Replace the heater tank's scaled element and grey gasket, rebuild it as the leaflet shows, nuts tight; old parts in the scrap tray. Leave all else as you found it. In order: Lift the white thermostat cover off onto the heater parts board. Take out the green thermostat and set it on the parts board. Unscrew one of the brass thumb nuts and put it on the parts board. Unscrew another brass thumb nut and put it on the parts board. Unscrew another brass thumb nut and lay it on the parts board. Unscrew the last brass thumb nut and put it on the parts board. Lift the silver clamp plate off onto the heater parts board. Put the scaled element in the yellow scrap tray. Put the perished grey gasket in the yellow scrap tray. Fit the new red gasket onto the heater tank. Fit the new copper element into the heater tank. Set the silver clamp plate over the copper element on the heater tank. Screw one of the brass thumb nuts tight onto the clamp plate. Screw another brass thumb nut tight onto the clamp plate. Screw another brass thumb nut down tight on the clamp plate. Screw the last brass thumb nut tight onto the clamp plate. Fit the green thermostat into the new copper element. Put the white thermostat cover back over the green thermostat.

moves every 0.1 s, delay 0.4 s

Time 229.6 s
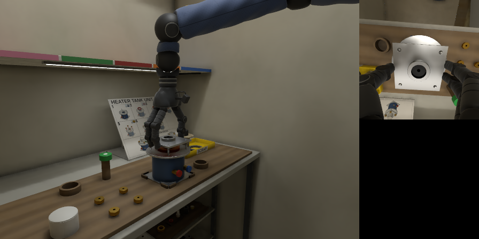C510 R491550430500600501433501425110t500433677i515565678m485565678e594428425

R501502498
R500500498
hold
hold
R501500499t500520500i500485500m500485500
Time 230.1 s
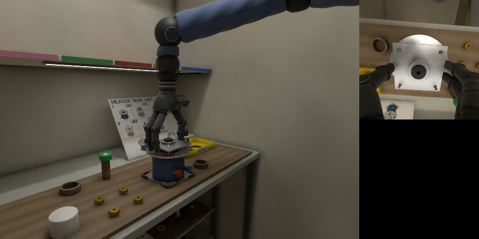C510 R491553430500600501433501425110t500433677i515565678m485565678e593430426

Rt500514502i500489502m500490502
Rt500502504i500501504m500497503
Rt500484502i500517502m500515502
R500501498t500478499i500522499m500520500
Rt500479497i500517498
Rt500489498i500511498m500510499
Rt500496499i500506499m500507498
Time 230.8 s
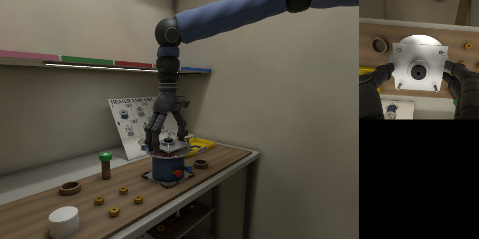C510 R491553430500600501433501425113t500431679i515567680m485566680e593430426

Rt500497499m500505499
R500497499t500503499i500496499m500498499
R500493499t500511500i500488500m500489500
R500489499t500512500
R501483498500497500500t500511500i500489500m500489500
